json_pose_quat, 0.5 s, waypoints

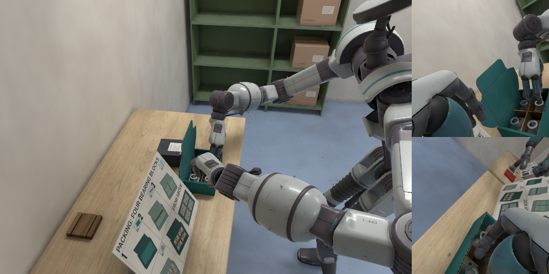R 630 23 84, 16 0 -99, 0 100 0, 29, tips 22 33 153, 30 82 154, 6 83 154. L 623 301 225, 19 -33 -92, -65 66 -38, 29, tips 22 -33 153, 30 -83 154, 6 -83 154. Base. Camera 493 1080 1018, 13 -78 -61, -99 -16 -1
{"right": {"position": [0.630, 0.023, 0.084], "rotation": [0.079, 0.000, 0.997, -0.001], "gripper": 0.029, "thumb": [0.022, 0.033, 0.153], "index": [0.030, 0.082, 0.154], "middle": [0.006, 0.083, 0.154]}, "left": {"position": [0.623, 0.301, 0.225], "rotation": [0.029, -0.366, 0.910, -0.195], "gripper": 0.029, "thumb": [0.022, -0.033, 0.153], "index": [0.030, -0.083, 0.154], "middle": [0.006, -0.083, 0.154]}, "base": [0.000, 0.000, 0.000]}

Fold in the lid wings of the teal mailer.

{"right": {"position": [0.633, -0.019, 0.155], "rotation": [0.123, 0.024, 0.992, 0.002], "gripper": 0.050, "thumb": [0.021, 0.022, 0.153], "index": [0.030, 0.093, 0.154], "middle": [0.006, 0.094, 0.154]}, "left": {"thumb": [0.022, -0.034, 0.153], "middle": [0.006, -0.082, 0.154]}}
